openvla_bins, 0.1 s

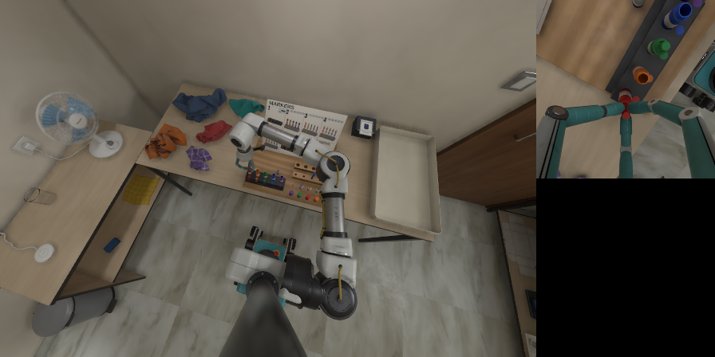R -104 -58 958, 0 36 93, -26 90 -35, 5, tips 0 -8 198, 7 5 199, -8 5 199. Base. Camera 998, 0 -36 -93

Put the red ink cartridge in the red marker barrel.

128 128 128 128 128 128 20 128 128 128 128 128 128 128 128 128 128 128 128
